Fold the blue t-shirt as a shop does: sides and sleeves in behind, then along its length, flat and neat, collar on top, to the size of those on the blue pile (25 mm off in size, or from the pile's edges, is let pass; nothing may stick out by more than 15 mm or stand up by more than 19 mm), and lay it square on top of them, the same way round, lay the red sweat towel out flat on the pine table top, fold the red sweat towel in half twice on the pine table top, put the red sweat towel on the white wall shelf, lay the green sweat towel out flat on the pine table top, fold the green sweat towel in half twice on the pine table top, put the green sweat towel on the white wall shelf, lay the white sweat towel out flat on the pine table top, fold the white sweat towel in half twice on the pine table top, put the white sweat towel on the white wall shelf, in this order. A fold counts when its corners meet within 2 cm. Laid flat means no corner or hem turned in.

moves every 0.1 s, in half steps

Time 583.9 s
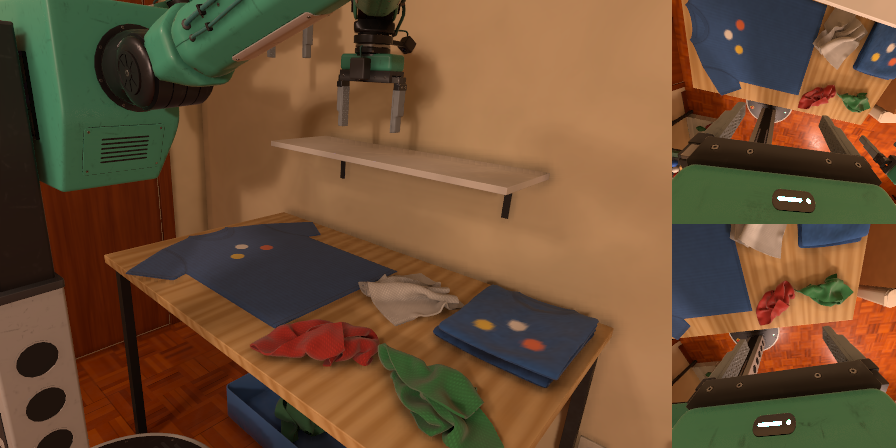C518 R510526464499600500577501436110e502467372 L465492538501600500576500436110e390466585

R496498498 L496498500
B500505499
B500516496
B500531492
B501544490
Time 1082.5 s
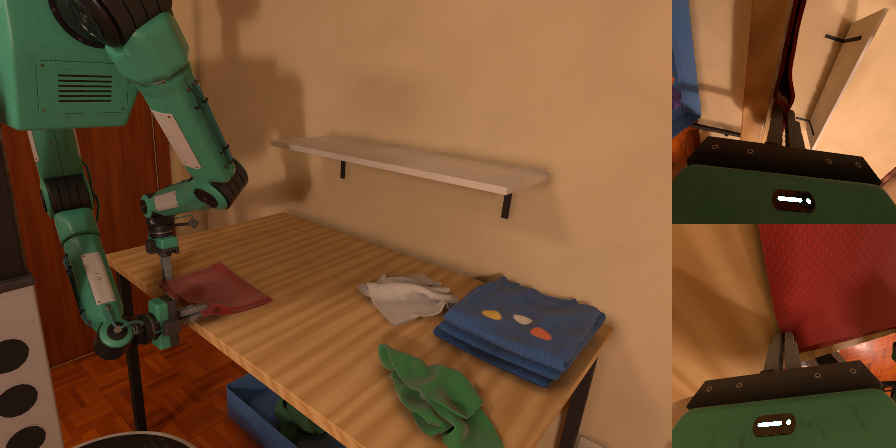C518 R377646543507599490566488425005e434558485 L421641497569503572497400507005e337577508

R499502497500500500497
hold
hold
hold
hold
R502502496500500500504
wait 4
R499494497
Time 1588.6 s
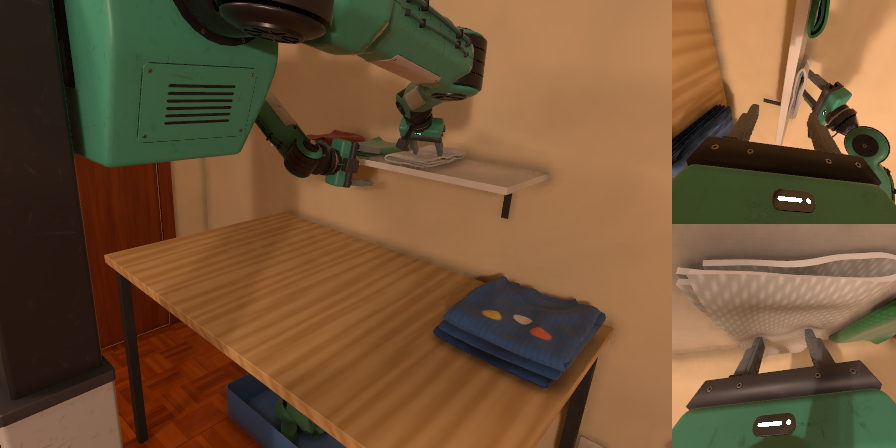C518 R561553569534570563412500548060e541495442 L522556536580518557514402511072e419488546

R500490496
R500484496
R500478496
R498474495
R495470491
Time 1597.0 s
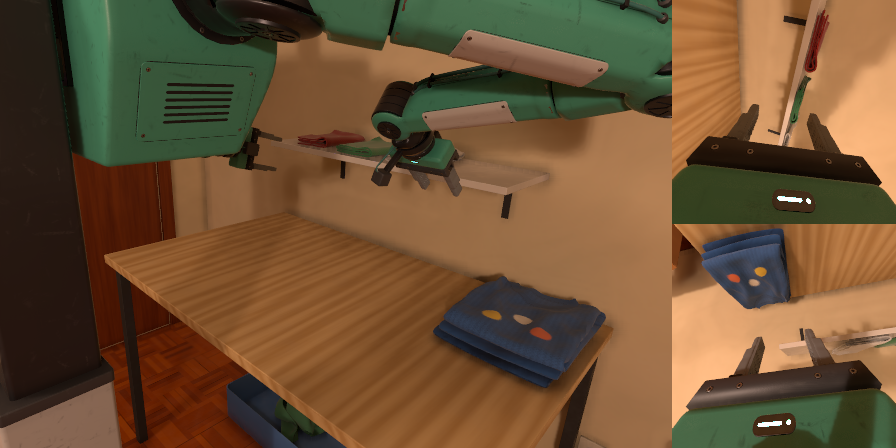C518 R547553462550569552428500569060e579493365 L457555562574524563516403518072e342486538

done
